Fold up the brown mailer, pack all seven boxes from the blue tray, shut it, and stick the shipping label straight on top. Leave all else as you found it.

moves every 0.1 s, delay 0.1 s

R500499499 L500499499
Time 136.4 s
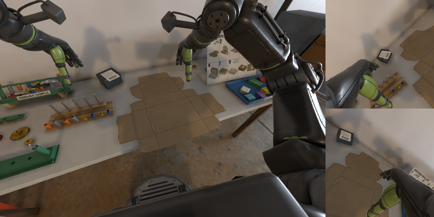C550 R519556346500600500481500598096t515488623i521606624m504606625r487607622l472604602e590546315 L423552336500600500520500402096t515512623i521394624m504394625r487393622l472396602e386557277 E488550

R500497499 L500497499
R500491499e500492500 L500491499e500492500
R500483499e500484500 L501483499e500484500
R501477499e500479500 L501477499e501478501
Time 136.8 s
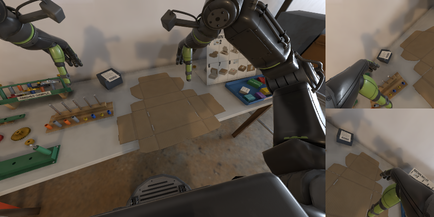C550 R519556346500600500481500598096t515488623i521606624m504606625r487607622l472604602e590547315 L422552336500600500520500402096t515512623i521394624m504394625r487393622l472396602e386558277 E488550

R501473499e499477501 L500473499e501476502
R500474499e499477501 L500474499e501477501
R500477499e499478500 L500477499e501478500
R500478499e500479500 L500478499e500478500
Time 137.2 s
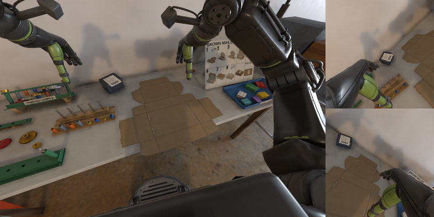C550 R519555346500600500481501598096t515488623i521606624m504606625r487607622l472604602e589545315 L422550336500600500520500402096t515512623i521394624m504394625r487393622l472396602e386556278 E488550

R500480499e500481500 L500479499e500480500
R500480499e500481500 L501480499e500481500
R500480499e500481500 L501480499e500481500
R501481499e500482500 L500481499e500482500
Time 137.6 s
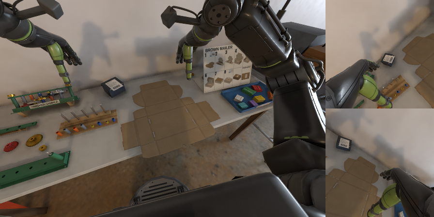C550 R519554346500600500481500598096t515488623i521606624m504606625r487607622l472604602e589546315 L423550336500600500520500402096t515512623i521394624m504394625r487393622l472396602e386556278 E488550

R501484499e501484500 L500484498e499485499
R500490499e502488499 L500490498e499489498
L500496499
hold
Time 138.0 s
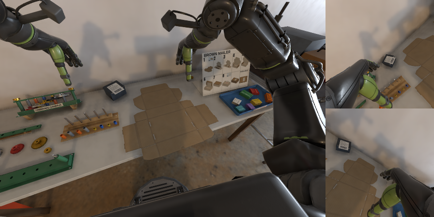C550 R519557346500600500481500598096t515488623i521606624m504606625r487607622l472604602e590546315 L422552335500600500520500402096t515512623i521394624m504394625r487393622l472396602e386557277 E488550

hold
hold
hold
B499497501
B497488505
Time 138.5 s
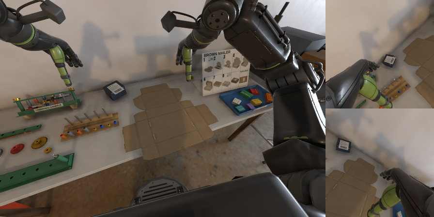C550 R519556346500600500481500598096t515488623i521606624m504606625r487607622l472604602e590546315 L422552335500600500520500402096t515512623i521394624m504394625r487393622l472396602e386557277 E488550

B493475510
B490462514
B487452518
B485445521
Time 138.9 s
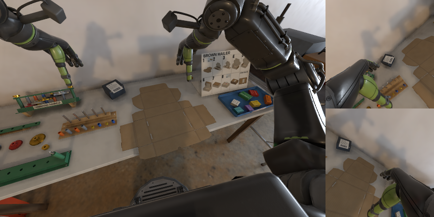C550 R520556346501600500481501598096t515488623i521606624m504606625r487607622l472604602e593546314 L423552335500600500520500402096t515512623i521394624m504394625r487393622l472396602e388556277 E488550

B484442522
B485442522
B486445521
B488452518
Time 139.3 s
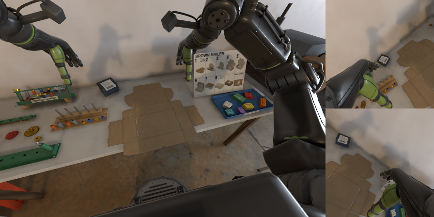C550 R519556346500600500481500598096t515488623i521606624m504606625r487607622l472604602e590546315 L422552336500600500520500402096t515512623i521394624m504394625r487393622l472396602e385557277 E488550

R499499499 B490462515
B493473510
B496486505
hold
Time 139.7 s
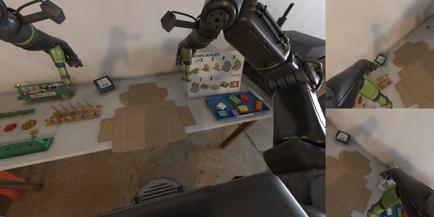C550 R519556346500600500481500598096t515488623i521606624m504606625r487607622l472604602e588546315 L422552336499600500520500402096t515512623i521394624m504394625r487393622l472396602e384557277 E488550

hold
hold
hold
hold
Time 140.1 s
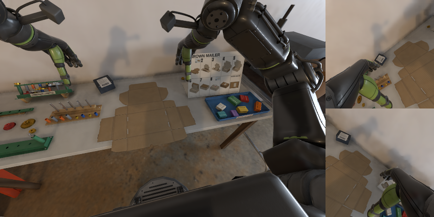C550 R519556346501600500481501598096t515488623i521606624m504606625r487607622l472604602e591546315 L423552336500600500520500402096t515512623i521394624m504394625r487393622l472396602e386557277 E488550

hold
hold
hold
E503501
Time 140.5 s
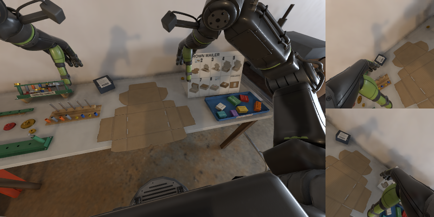C550 R519556346500600500481500598096t515488623i521606624m504606625r487607622l472604602e590546315 L422552335500600500520500402096t515512623i521394624m504394625r487393622l472396602e385557277 E488550

E517508
E537516
E548521
E541518
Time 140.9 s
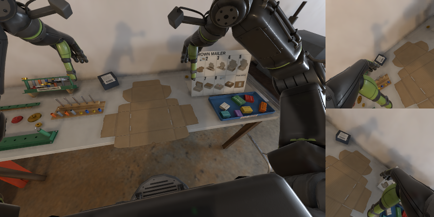C552 R530556344500600500490501599096t515488623i521606624m504606625r487607622l472604602e597545307 L432551343500600500511500401096t515512623i521394624m504394625r487393622l472396602e390556288 E494552

hold
hold
hold
hold
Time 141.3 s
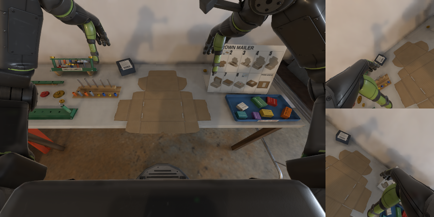C555 R542555341500600500501500600096t515488623i521606624m504606625r487607622l472604602e605544296 L445550350500600500499500400096t515512623i521394624m504394625r487393622l472396602e397555300 E500555

hold
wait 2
Lt509495502i500496498m500499500
Lt540471500i501488494m500489498r500496499l500499499
Lt558440485i504472483m500473493r498485494l497496497
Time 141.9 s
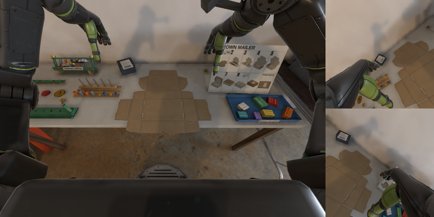C555 R542555341500600500501500600096t515488623i521606624m504606625r487607622l472604602e605544296 L445550350500600500499500400096t531504625i521392623m504390625r487392621l472396602e397555300 E500555

Lt546417464i505465474m500466486r497477489l493488491
Lt504415453i505472477m500473485r496474484l490483485
Lt481442466i502487487m501485489l491485485
Lm501490491r498490491
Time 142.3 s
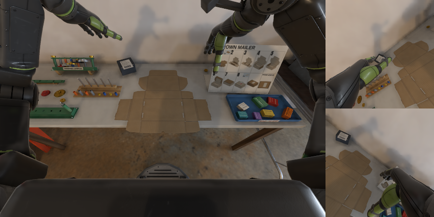C555 R542555341500600500501500600096t515488623i521606624m504606625r487607622l472604602e605544296 L445550350500600500499500400040t574413584i526359601m504355610r484365607l464384593e397555300 E500555

Li500497496m500493493r499492492
Lt495497499
R498504500500498500500e502500498 L503507495500502500500e494501495
R494512502500495500500e504499496 L507519489501504500500e486503488
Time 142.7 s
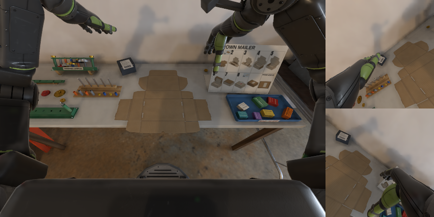C555 R542555341500600499500501600096t515488623i521606624m504606625r487607622l472604602e606544296 L446551350500600500498500400029t556396574i526358599m504347602r482355598l461380589e396555300 E500555

R490519503500493500500e504504497 L509530484501505500500t501500500e478503481
R489522504500492500500 L510536481501506500500e476504478
R488524504500491500500 L511539480501507499500e483511481
R488525505501490501500 L512538481500507499500t499500500e488518485
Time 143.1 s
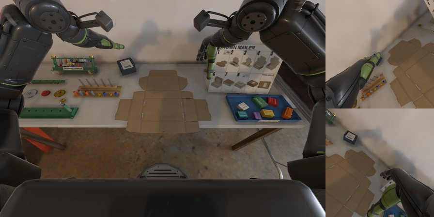C555 R537565343501600499488501599096t515488623i521606624m504606625r487607622l472604602e606548295 L450566342500600502489502401029t558397574i526358599m504347602r482355598l461380589e387558291 E500555

R489525505501490501500 L513538482500507499500t498499500e491519486
R489525505500491500500 L513537482501507499500
R488524505500491500500 L513538480501507500500t499500500
R487525505500491500500e496520502 L511538480501507500500
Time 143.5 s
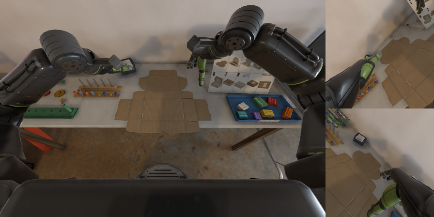C555 R532576346500600499473501596096t515488623i521606624m504606625r487607622l472604602e606554296 L456584335501600503479503402028t556396574i526358599m504347602r482355598l461380589e384566285 E500555

R488525505500491500500 L512537480501507499500t499500500e496522485
R488525505501490500500 L512537481501507499500e497523485
R488525504501490500500 L512538482501507500500
R488525504500491501500 L512539481501507500500
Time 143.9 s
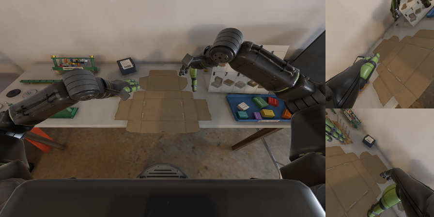C555 R527588349501600500460501591096t515488623i521606624m504606625r487607622l472604602e604561296 L461600327501600504468505405028t555396574i526358599m504347602r482355598l461380589e382575279 E500555

R488525505500491501500 L512538480501507500500t501500500
R489525505500491500500 L512538479501507500500
R489525505501491500500 L511538478501507499500
R489525505501491500500 L511537477501508499500
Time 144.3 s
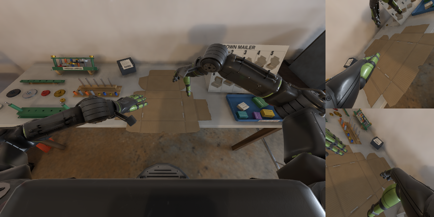C555 R522599351501600500447501585096t515488623i521606624m504606625r487607622l472604602e601567297 L466618318503600506458506409028t556396574i526358599m504347602r482355598l461380588e382583272 E500555

R488526504500491500500 L510536476501508500500
R489525504500492501500 L510535474500507500500
R490525504500492501500 L508532470500507500500
R491526503501492500500 L506528467501508500500
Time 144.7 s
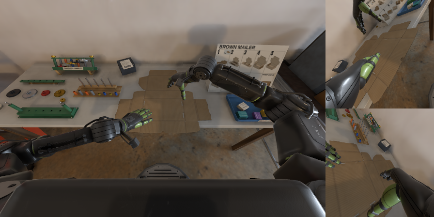C555 R517611354500600499437501577096t515488623i521606624m504606625r487607622l472604602e598573298 L470633307503600506448506415028t556396574i526358599m504347602r482355598l461380588e381589264 E500555

R492526503501494500500 L503522462501508500500
R493527503500495500500e494509500 L501518459500507499500e491497478
R496528502500497500500 L500519459500507499500
R499528500 L500521461500507500500
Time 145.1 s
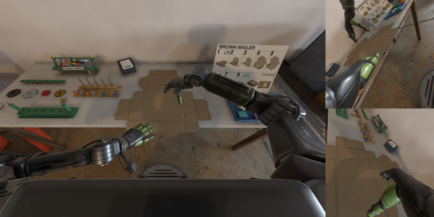C555 R514623355501600499431501572096t515488623i521606624m504606625r487607622l472604602e595578298 L471643290505600506439508421028t556396574i526358599m504347602r482355598l461380588e378590254 E500555

R500527499 L500525472499505500500
R501525499 L500531486
R501521499 L500530496500501500500
R500516499 L500524500
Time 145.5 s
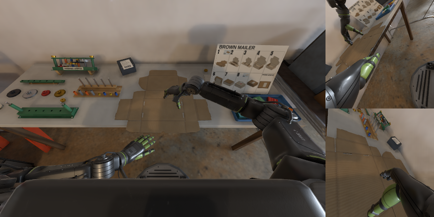C555 R514634355500600500431501572096t515488623i521606624m504606625r487607622l472604602e594583296 L471655282505600506435507424028t556396574i526358599m504347602r482355598l461380588e379592248 E500555

R500509500 L500514501
hold
hold
hold
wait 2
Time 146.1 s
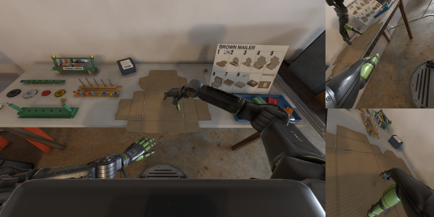C555 R514637355500600500431501572096t515488623i521606624m504606625r487607622l472604602e593584295 L471659283505600506435508425028t556396574i526358599m504347602r482355598l461380588e379593247 E500555

R501498499 L501498499
hold
R501498499
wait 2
R500505499
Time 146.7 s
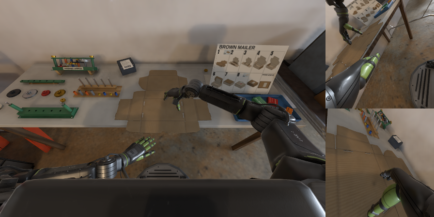C555 R514637355500600500431501572096t515488623i521606624m504606625r487607622l472604602e593584295 L471659283505600506435508425028t556396574i526358599m504347602r482355598l461380588e379593247 E500555

R500511499
R500512499
R500509500
R500506500
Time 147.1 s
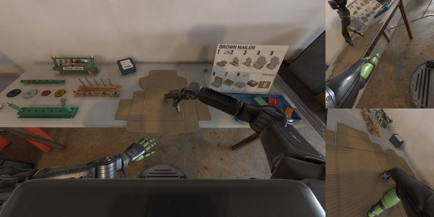C555 R514641355501600500431501572096t515488623i521606624m504606625r487607622l472604602e593586295 L471659283505600506435508425028t556396574i526358599m504347602r482355598l461380588e379593247 E500555

R500504500
R501503499
R501503499
hold
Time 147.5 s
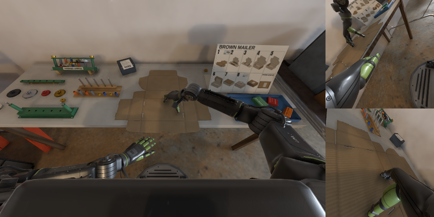C555 R514643355500600500431500572096t515488623i521606624m504606625r487607622l472604602e592587294 L471659283505600506435508425028t556396574i526358599m504347602r482355598l461380588e379594247 E500555

hold
R500503499498500499500
R500503499497500498500
R500504499497500497500
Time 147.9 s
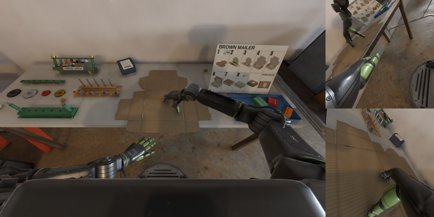C555 R513643356501600500431501572096t515488623i521606624m504606625r487607622l472604602e592587295 L471659283505600506435508425028t556396574i526358599m504347602r482355598l461380588e379594248 E500555

R500505499496500496500
R501506499
hold
Rm501502501
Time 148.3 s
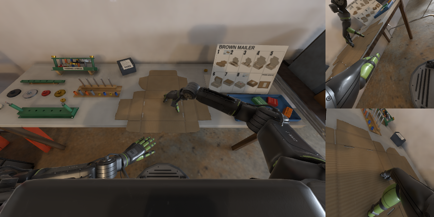C555 R513642356502600498431503572096t515488623i521606624m504605624r487607622l472604602e591586296 L471659283505600506435508425028t556396574i526358599m504347602r482355598l461380588e379594248 E500555

hold
Rm500502502 L500500502
L499501509
L498501518
L499497522
Rm501503500 L501493522
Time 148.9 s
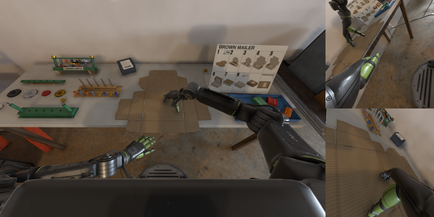C555 R513642356502600499431502572096t515488623i521606624m504605626r487607622l472604602e591586296 L470659288505600506435508425028t556396574i526358599m504347602r482355598l461380588e380593251 E500555

L501488520
L501483517
Rm501499501 L501482510
R501507497497499498500m501497502 L501483504e498493508
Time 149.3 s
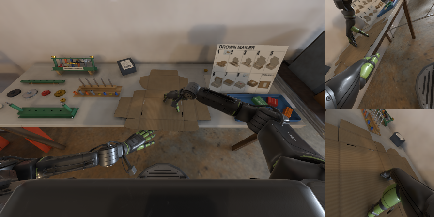C555 R513642356502600499431502573096t515488623i521606624m503611625r487607622l472604602e591586296 L471654295505600506435507425028t556396574i526358599m504347602r483357600l461380588e380591255 E500555

Rm502496502 L501483503
Rm502495502 L501483504r499498497
Rm503495501 L500483506r498496495l499497496
Rm503495501 L500483508r498497496
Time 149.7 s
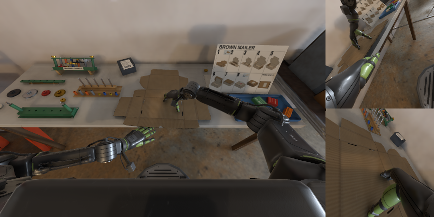C555 R513642356503600498431503572096t515487623i521606624m503610625r487607622l472604602e591586296 L471648296505600505435507424028t556396574i526358599m504347602r483358601l461380589e379589257 E500555

Rm503494501 L501484510r498496495
Rm503493501 L501485512r498496495
L501487513r498495494l500498497
Rt500502501m503492502 L501489514r498496494
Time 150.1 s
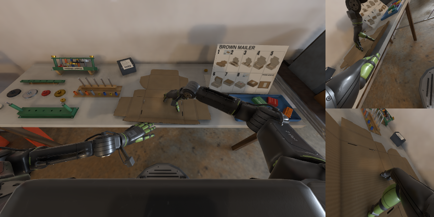C555 R513642356503600498431503572096t515487623i521606624m503609625r487607622l472604602e591586296 L471642300505600505435507425028t556396574i526358599m504347602r483356599l461380589e379587261 E500555

L501491515l499497496
Rm503491502 L501493516l499496495
L501495516r497493492l499496494
Rm503490502 L502497514l499496494
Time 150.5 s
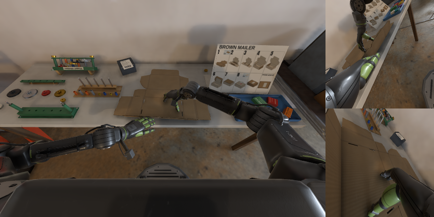C555 R513642357503600498431503572096t515488623i521606624m504609625r487607622l472604602e591586296 L471639306505600505435507425029t556396574i526358599m504347602r483358600l461379588e379586264 E500555

Rm503489502 L502497513l499497494
L501498511r497492491l500500499
Rt499500500m503488502 L501499508r497492490l500499498
Rt499499500 Lr497492490l500501500
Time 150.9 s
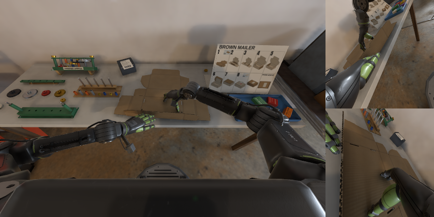C555 R513642357502600499431503572096t515489623i521606624m504609624r487607622l472604602e591586296 L471639310505600505435507425029t556396574i526358599m504347602r483358600l461379588e380586266 E500555

Rm503488503 Lr497492490
Lr497491490l500500499
L501498500l499497496
Rm503488502 L502500492l499496495
